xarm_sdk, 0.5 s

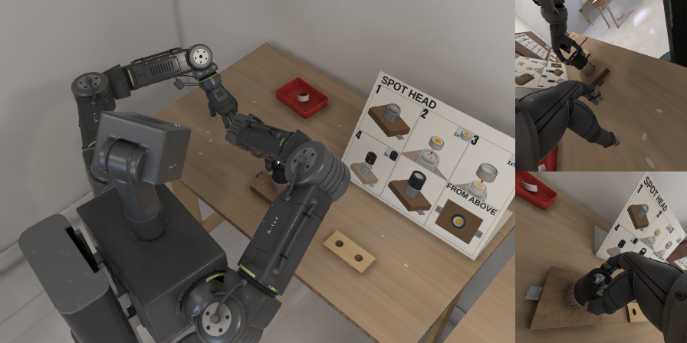R 462 119 103, 0 0 -100, 94 -34 0, 50, tips 13 7 105, 20 71 105, 6 70 105, -8 36 47, -18 35 42. L 449 368 78, -1 -1 -100, -4 100 -1, 64, tips 12 -1 105, 20 -77 105, 5 -78 105, -8 -34 55, -18 -33 50. Base. Camera -114 -587 1156, 37 53 -76, 78 -62 -5
right.set_servo_cartesian([462.2, 119.1, 102.6, 180.0, 0.1, 70.4])
right.set_gripper_position(531)
right.move_thumb(12.7, 7.4, 104.7)
right.move_index(20.2, 70.6, 105.3)
right.move_middle(5.8, 70.3, 105.5)
right.move_ring(-8.4, 36.0, 46.6)
right.move_little(-18.4, 35.4, 42.3)
left.set_servo_cartesian([449.4, 367.7, 78.2, -179.5, -0.5, -177.9])
left.set_gripper_position(675)
left.move_thumb(12.3, -0.8, 104.6)
left.move_index(20.4, -77.2, 105.3)
left.move_middle(5.0, -77.7, 105.1)
left.move_ring(-8.4, -34.3, 55.4)
left.move_little(-17.9, -32.8, 50.0)
base.move(0.0, 0.0, 0.0)

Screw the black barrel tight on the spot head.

right.set_servo_cartesian([461.9, 118.6, 102.1, 180.3, -0.1, 101.5])
right.set_gripper_position(689)
right.move_thumb(12.6, -2.1, 104.7)
right.move_index(20.3, 80.8, 105.2)
right.move_middle(5.8, 80.7, 105.4)
right.move_ring(-8.4, 35.0, 47.6)
right.move_little(-17.9, 33.9, 43.9)
left.set_servo_cartesian([449.3, 367.6, 78.3, -179.5, -0.5, -177.9])
left.set_gripper_position(676)
left.move_thumb(12.2, -0.9, 104.6)
left.move_index(20.4, -77.4, 105.3)
left.move_middle(4.9, -77.9, 105.1)
left.move_ring(-8.4, -34.3, 55.5)
left.move_little(-17.6, -32.9, 49.2)
base.move(-0.1, -0.1, 0.0)
